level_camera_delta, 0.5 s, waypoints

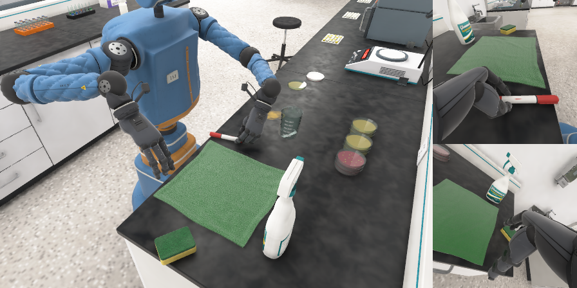R -178 530 576, 2 100 -1, 70 -2 -71, 96, tips 17 -13 122, 29 106 123, 6 107 125, -18 107 121. L 75 677 838, -48 86 14, 6 -13 99, 3, tips 15 -31 123, 24 -58 125, 6 -44 72, -13 -40 63. Camera 693, -1 64 77, 100 2 0

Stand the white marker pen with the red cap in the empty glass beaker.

R500500500 L500454500500500500497t503495499i499505499m500500495r500499496
